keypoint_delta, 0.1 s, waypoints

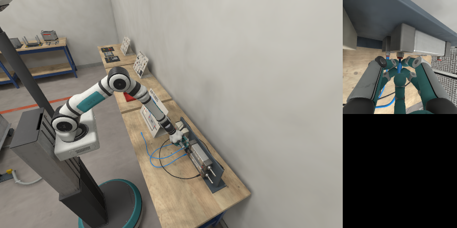R 99 912 699, 56 80 -21, -31 -3 -95, 17, tips 0 -18 146, 18 -5 147, 4 10 142, 12 -17 93, -14 -3 144. Base. Camera 1090, 0 65 76, 100 -1 0

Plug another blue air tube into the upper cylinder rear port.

R504499502493502486502502514t500500500i500500500m496493496r500500500l508503496 B499501500
